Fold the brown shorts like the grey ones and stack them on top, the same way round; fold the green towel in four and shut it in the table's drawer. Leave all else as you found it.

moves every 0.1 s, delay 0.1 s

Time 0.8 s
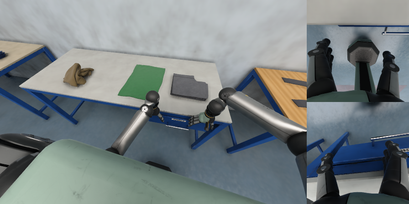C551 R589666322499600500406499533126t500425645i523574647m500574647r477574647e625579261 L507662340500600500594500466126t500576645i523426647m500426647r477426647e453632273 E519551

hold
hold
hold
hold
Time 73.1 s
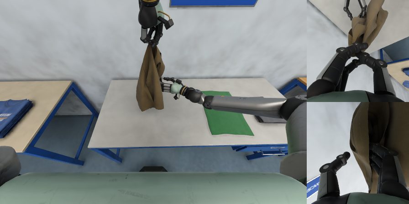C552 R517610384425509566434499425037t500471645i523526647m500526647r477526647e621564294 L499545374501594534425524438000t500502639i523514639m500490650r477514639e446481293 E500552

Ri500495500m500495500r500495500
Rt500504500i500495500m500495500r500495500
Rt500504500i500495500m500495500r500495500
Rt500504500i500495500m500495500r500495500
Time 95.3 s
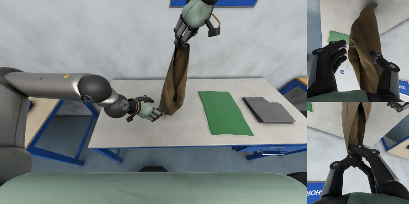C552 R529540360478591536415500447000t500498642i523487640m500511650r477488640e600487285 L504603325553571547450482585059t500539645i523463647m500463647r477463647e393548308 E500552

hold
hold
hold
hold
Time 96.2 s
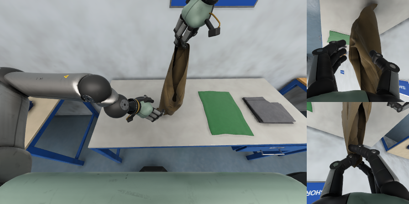C552 R529540360478591536415500447000t500498642i523487640m500511650r477488640e600487285 L504603325553571546450482585059t500539645i523463647m500463647r477463647e393548308 E500552

hold
hold
hold
hold
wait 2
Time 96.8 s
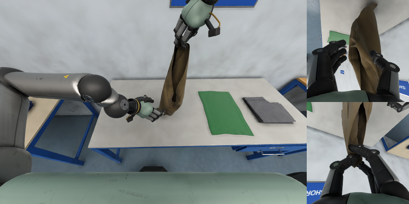C552 R529540360478591536415500447000t500498642i523487640m500511650r477488640e600487285 L504603325553571546450482585059t500539645i523463647m500463647r477463647e393548308 E500552

hold
hold
hold
hold
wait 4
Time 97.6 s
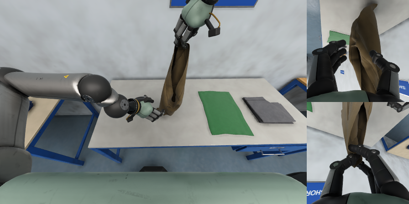C552 R529540360478591536415500447000t500498642i523487640m500511650r477488640e600487285 L504603325553571546450482585059t500539645i523463647m500463647r477463647e393548308 E500552

hold
hold
hold
hold
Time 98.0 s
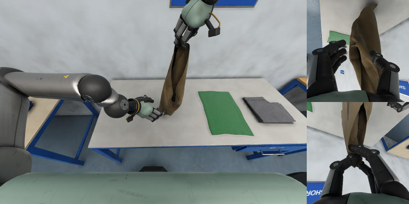C552 R529540360478591536415500447000t500498642i523487640m500511650r477488640e600487285 L504603325553571547450482585059t500539645i523463647m500463647r477463647e393548308 E500552

hold
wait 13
L503499496502501503500i500499500m500499500r500499500
L505499494504502506500t500504500i500496500m500496500r500496500
L507499494505503507500t500507500i500492500m500492500r500492500
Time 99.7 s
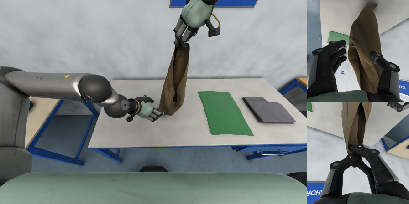C552 R529540360478591536415500447000t500498642i523487640m500511650r477488640e600487285 L504603325553571547451480585059t500539645i523463647m500463647r477463647e395547310 E500552

L509500494505504508500t500511500i500490500m500490500r500489500e528478514
L510501493506504510500t500512500i500488500m500488500r500488500e537467515
L510501493507505511500t500513500i500488500m500488500r500488500e543464513
L511502493507505511500t500511500i500490500m500489500r500490500e544463509
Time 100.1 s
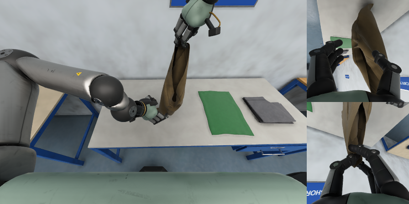C552 R529540360478591536415500447000t500498642i523487640m500511650r477488640e600487285 L508603322546573551461465585081t500550645i523451647m500451647r477451647e413533317 E500552

L511503494507505512500m500493500e549462505
L512503494508505512500e551465502
L512504495508506512500e553469496
L513504496508506513500e553469492
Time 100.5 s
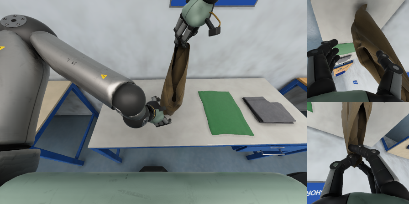C552 R528540360478591536415500447000t500498642i523487640m500511650r477488640e599487285 L513604321537574556475450583097t500558645i523443647m500443647r477443647e437517318 E500552

L513505496508506513500e553472488
L512505496508506512500e551476485
L511505497507505512500e545481483
L511506501505505512500e534486485
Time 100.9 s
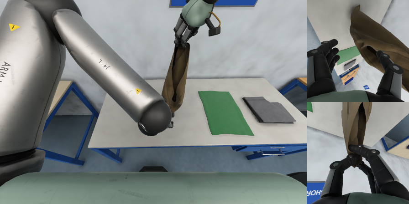C552 R528540360478591536415500447000t500498642i523487640m500511650r477488640e599487285 L518607320528573562494437577098t500559645i523443647m500443647r477443647e460506311 E500552

L510507506503506511500e521495491
L509507509503506510500
R497499499 L508507511503505510500
L508506510502504508500
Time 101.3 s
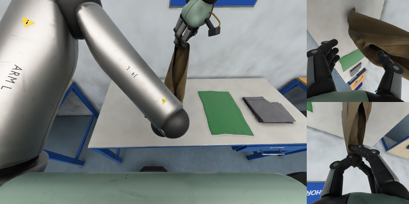C552 R528540360478591536415500447000t500498642i523487640m500511650r477488640e599487285 L523610324521574564511433573098t500559645i523443647m500443647r477443647e468505308 E500552

L507505508501504506500
L503502504501502504500
L500500500
hold
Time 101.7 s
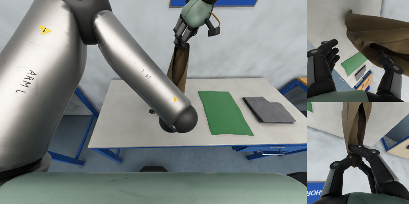C552 R528540360478591536415500447000t500498642i523487640m500511650r477488640e599487285 L525612327517574565520433572098t500559645i523443647m500443647r477443647e471506308 E500552

hold
hold
hold
L498499499
L497499498
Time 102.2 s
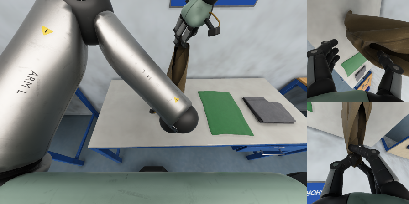C552 R528540360478591536415500447000t500498642i523487640m500511650r477488640e599487285 L525612327517574565520433571098t500559645i523443647m500443647r477443647e470507308 E500552

hold
hold
hold
hold
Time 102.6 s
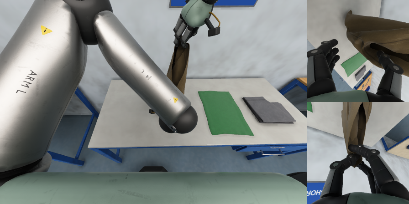C552 R528540360478591536415500447000t500498642i523487640m500511650r477488640e599487285 L525612327517574565520433571098t500559645i523443647m500443647r477443647e470506308 E500552

hold
hold
hold
hold
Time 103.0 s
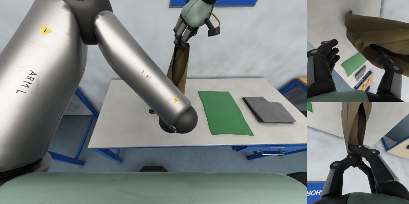C552 R528540360478591536415500447000t500498642i523487640m500511650r477488640e599487285 L525612327517574565520433571098t500559645i523443647m500443647r477443647e470506308 E500552

hold
hold
hold
hold
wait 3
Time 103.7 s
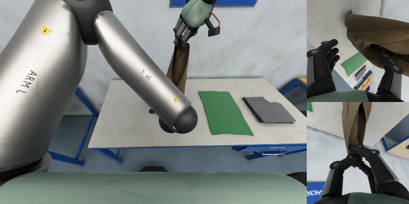C552 R528540360478591536415500447000t500498642i523487640m500511650r477488640e599487285 L525612327517574565520433571098t500559645i523443647m500443647r477443647e470506308 E500552

hold
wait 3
L499500499
L500501501
L500503502
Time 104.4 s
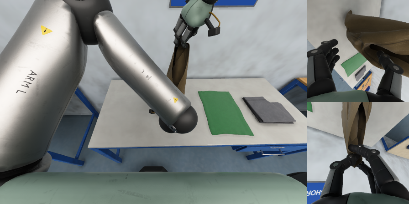C552 R528540360478591536415500447000t500498642i523487640m500511650r477488640e599487285 L525613327517574565520433571098t500559645i523443647m500443647r477443647e470507308 E500552

L500505504
L500506505
L500507506
L501507506
